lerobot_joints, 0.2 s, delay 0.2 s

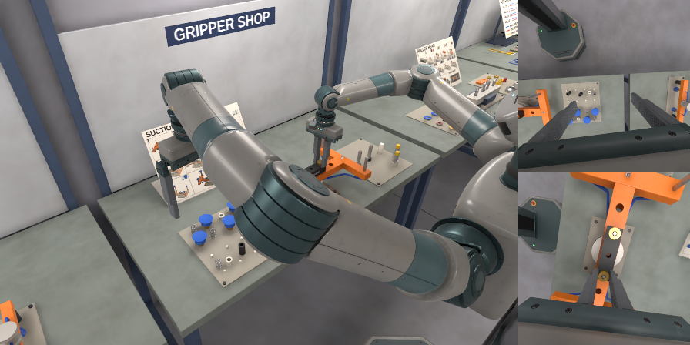R joints 104 27 -102 92 -78 84 -28, 643 -123 136, 0 0 -100, 100 0 0, 26. L joints -23 132 31 87 128 -92 18, 544 473 375, 0 0 -100, 0 100 0, 128. Torso joints 678. Base. Camera 9 785 887, 59 -55 -59, -69 -73 -2
{"right_j1.pos": 103.7, "right_j2.pos": 27.3, "right_j3.pos": -102.0, "right_j4.pos": 91.7, "right_j5.pos": -78.2, "right_j6.pos": 84.0, "right_j7.pos": -27.7, "right_grip.pos": 20, "left_j1.pos": -22.8, "left_j2.pos": 131.7, "left_j3.pos": 30.8, "left_j4.pos": 87.3, "left_j5.pos": 127.6, "left_j6.pos": -92.5, "left_j7.pos": 17.8, "left_grip.pos": 100, "t1.pos": 678.1, "forward.pos": 0.0, "left.pos": 0.0, "turn_left.pos": 0.0}

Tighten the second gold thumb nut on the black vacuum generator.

{"right_j1.pos": 105.6, "right_j2.pos": 26.7, "right_j3.pos": -106.0, "right_j4.pos": 91.7, "right_j5.pos": -76.3, "right_j6.pos": 80.9, "right_j7.pos": 29.8, "right_grip.pos": 0, "left_j1.pos": -23.0, "left_j2.pos": 131.6, "left_j3.pos": 30.7, "left_j4.pos": 87.4, "left_j5.pos": 127.6, "left_j6.pos": -92.3, "left_j7.pos": 17.9, "left_grip.pos": 100, "t1.pos": 679.8, "forward.pos": -0.1, "left.pos": 0.0, "turn_left.pos": 0.0}
